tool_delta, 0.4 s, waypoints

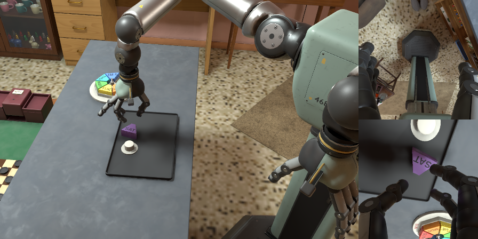R -134 746 861, -1 100 0, -98 -1 -21, 110, tips 0 -25 145, 23 26 146, 0 103 128, -23 26 147. L 263 521 369, 0 100 0, -70 0 71, 126, tips 0 76 145, 23 -74 147, 0 -74 147, -23 -74 147. Base. Camera 836, 2 67 75, 100 -4 0

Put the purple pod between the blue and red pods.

R518497514500501496501t500500500i500500500m500500500r500499500 L500500500500500500500 B500500500
